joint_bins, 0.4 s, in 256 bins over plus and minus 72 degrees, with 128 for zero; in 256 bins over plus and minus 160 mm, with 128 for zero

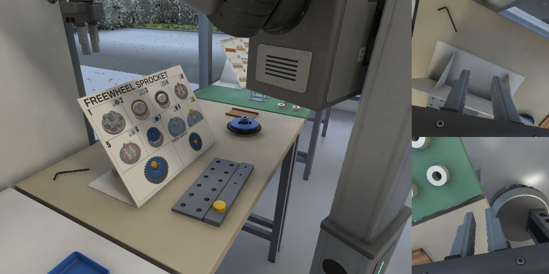R joints 95 71 -123 124 -65 -14 -143, 346 -442 972, 0 0 -100, -98 -21 0, 15. L joints 125 34 -128 87 -75 30 -10, 568 347 1225, 0 0 -100, 54 -84 0, 30. Torso joints 878. Base. Camera -264 600 1358, 70 -56 -45, -63 -78 0

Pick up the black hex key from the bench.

128 128 128 128 128 128 128 36 122 133 128 130 131 121 134 69 128 128 128 128
